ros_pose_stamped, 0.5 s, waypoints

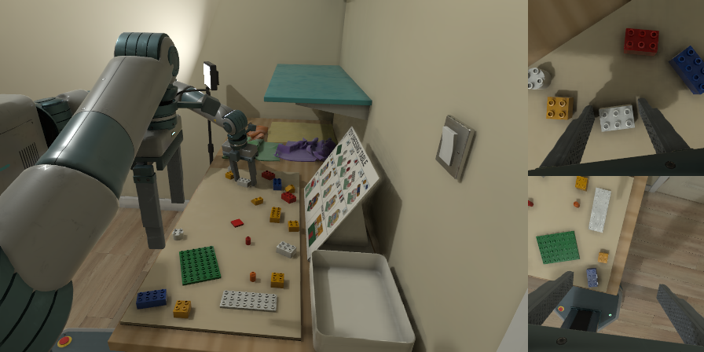R 497 -161 1069, 0 0 -100, 0 -100 0, 128. L 595 510 806, 12 22 -97, 87 -49 0, 68. Base. Camera 658 -642 1384, 1 90 -44, 100 0 2
right_pose: {position: {x: 0.4966, y: -0.1612, z: 1.0693}, orientation: {x: 1.000, y: 0.000, z: -0.001, w: 0.001}}
right_gripper: {position: 0.1280}
left_pose: {position: {x: 0.5951, y: 0.5097, z: 0.8062}, orientation: {x: -0.857, y: -0.500, z: -0.109, w: 0.063}}
left_gripper: {position: 0.0677}
base: {forward: 0.0000, left: 0.0000, turn_left: 0.000}

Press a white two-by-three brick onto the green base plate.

right_pose: {position: {x: 0.4967, y: -0.1618, z: 1.0692}, orientation: {x: 1.000, y: 0.000, z: -0.001, w: 0.000}}
left_pose: {position: {x: 0.5939, y: 0.5094, z: 0.8306}, orientation: {x: -0.792, y: -0.601, z: -0.087, w: 0.064}}
base: {forward: 0.0002, left: 0.0001, turn_left: 0.000}
